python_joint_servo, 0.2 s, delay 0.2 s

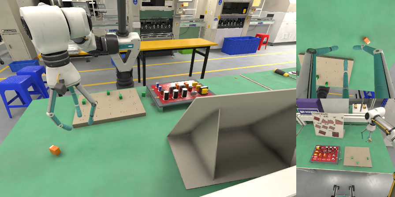R joints 143 26 -124 60 126 -91 141, 790 -277 70, -4 3 -100, -43 -90 -1, 58, tips 0 -35 200, 31 18 199, -30 18 200. Torso joints 112. Base. Camera 1229 -176 398, -81 26 -53, 30 95 0
arm.servo_j([2.498, 0.458, -2.172, 1.055, 2.200, -1.589, 2.456])
arm.gripper.move(0.058)
arm.move_thumb(0.000, -0.035, 0.200)
arm.move_index(0.031, 0.018, 0.199)
arm.move_middle(-0.030, 0.018, 0.200)
torso.move(0.112)
base.move(0.000, 0.000, 0.000)

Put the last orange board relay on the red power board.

arm.servo_j([2.353, 0.401, -2.169, 0.692, 2.134, -1.621, 2.462])
arm.move_thumb(0.000, -0.035, 0.199)
arm.move_middle(-0.030, 0.018, 0.199)
